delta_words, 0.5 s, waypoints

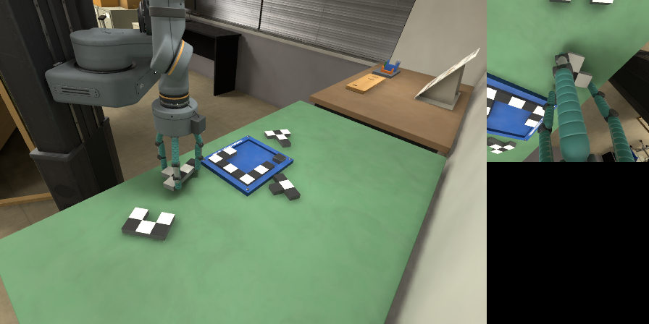R -129 442 527, 0 100 0, -81 0 -58, 88. Base. Camera 478, 6 60 80, 100 -9 0

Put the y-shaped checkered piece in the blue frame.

R right 70 up 25 away 33 ccw 47 close 5 B500500500
